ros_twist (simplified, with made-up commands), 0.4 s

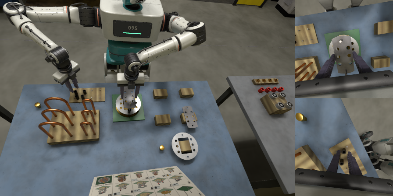R 328 -337 70, 0 0 -100, -81 58 0, 27. L 427 -20 138, 1 -1 -100, -4 100 -1, 64. Base. Camera 898 -77 872, -52 18 -84, 11 98 15

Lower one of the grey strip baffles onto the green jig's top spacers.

right_twist: {linear: {x: 0.000, y: 0.000, z: 0.000}, angular: {x: 0.00, y: 0.00, z: 0.00}}
right_gripper: {position: 0.027}
left_twist: {linear: {x: 0.000, y: 0.000, z: -0.092}, angular: {x: 0.01, y: 0.01, z: 0.00}}
left_gripper: {position: 0.079}
cmd_vel: {linear: {x: 0.000, y: 0.000}, angular: {z: 0.000}}
